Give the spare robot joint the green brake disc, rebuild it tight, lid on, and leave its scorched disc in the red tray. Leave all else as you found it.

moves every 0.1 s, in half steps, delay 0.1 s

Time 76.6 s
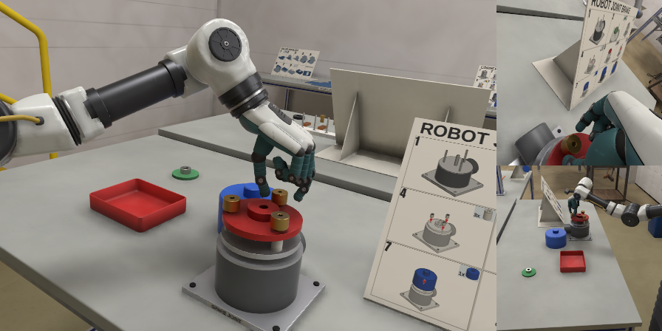C520 R517557388501600502599499483021t515522624i515572625m506544575r490540566l479539559e419534364

hold
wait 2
R494506501498500500500
R492514501498500502500
R492514501
hold
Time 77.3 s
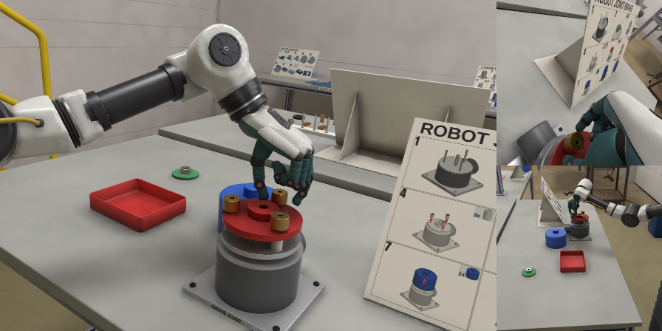C520 R517559388500600501599500483021t515522624i515572625m506544575r490540566l479539559e419534364

hold
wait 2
Rt500505500i500495500
hold
hold
Rt500504500i500495500
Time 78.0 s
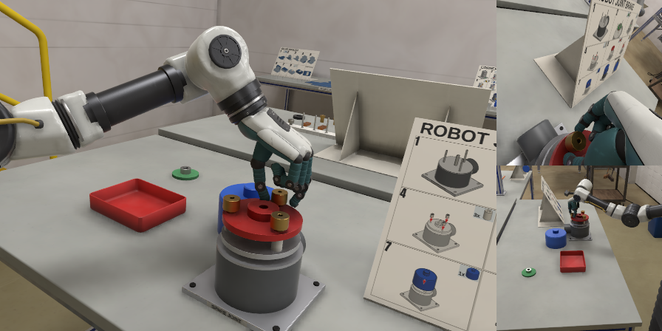C520 R517560388500600501599500483016t515525624i516568626m506544574r490540566l479539559e419534364

Rt500504500i500495500
Ri500495500
Rt500504500i500495500
Rt500504500i500494500
Rt500505500i500493500
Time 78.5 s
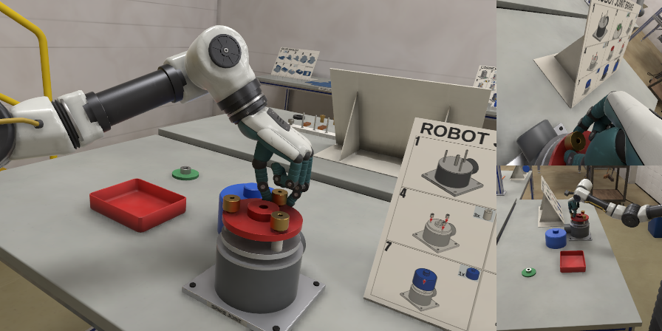C520 R517559388500600501598500483010t515528625i516563626m506544575r490540566l479539559e419534364

Rt499506499i500492499
R496500500t500507499i501491499
R494502499t499508499i501490498
R494504499t500505499i501493498
R496506498t500512497i502487496m500499497r500500498l500500499
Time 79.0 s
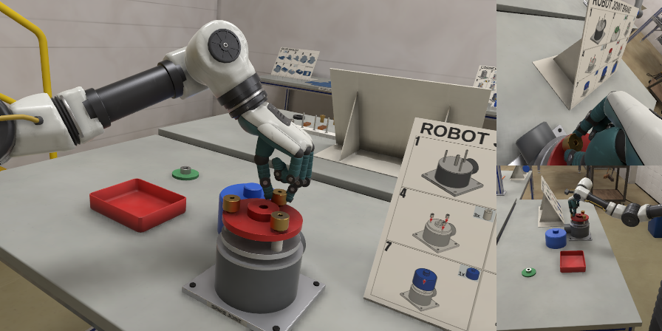C520 R517558388501600501598499483007t515530625i515559627m506544575r490540566l479539559e419534364

R496504500t501517495i503481493r500500497l501500497
R496502500t501519494i504480493m500500497
Rm500500497r500500497
R498502500m500500497r500500497l501501498
Rm500500497l501501498
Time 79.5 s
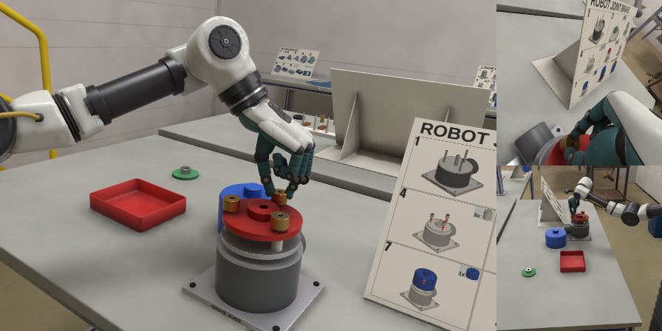C520 R517556387500600501598500482005t517531625i519558627m506544571r491540562l479539556e419533364

R498504502m500500497r500500497l500500498
R494514503t500508498m500500497r499500497l500500498
R498508500i499494497m500500497l500500498
R498502496t504493504i497508504m500499506r500500507l500500505
R495498490t504493505
